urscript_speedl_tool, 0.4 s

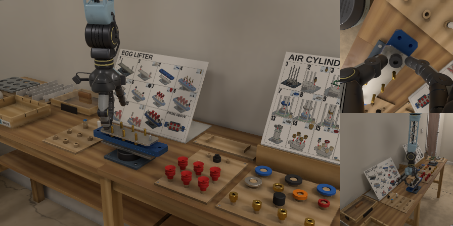R -207 483 1185, 0 100 0, 5 0 100, 32, tips 0 -29 176, 30 125 157, 0 27 178, -30 125 157. Base. Camera 1381, 0 36 93, 100 1 0

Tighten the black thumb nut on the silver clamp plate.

speedl(in_tool([0.000, 0.000, 0.000, 0.00, 0.00, 0.00]), a=5)
rq_move(220)
set_thumb([0.000, 0.012, 0.000])
set_index([0.000, 0.000, 0.000])
set_middle([0.000, -0.016, 0.000])
set_ring([0.000, 0.000, 0.000])
set_base([0.000, 0.000, 0.000])
